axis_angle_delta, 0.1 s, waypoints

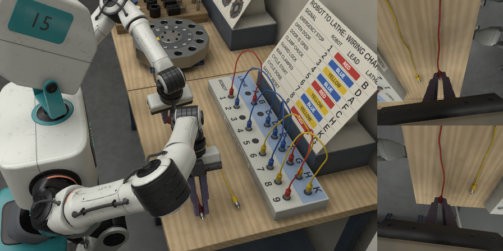R 390 -224 56, 1 -40 -91, 100 -7 4, 14. L 393 145 56, 4 41 -91, -100 -7 -7, 14. Base. Camera 184 -823 973, 20 69 -69, 96 -28 0

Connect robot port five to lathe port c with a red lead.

right position: 1.7 1.7 2.3; rotation: 0.81 -0.43 -0.39 11.5; gripper: 0.0
left position: 1.5 -0.2 2.2; rotation: -0.68 -0.50 0.54 13.1; gripper: 0.1
base: 0.0 0.0 0.0
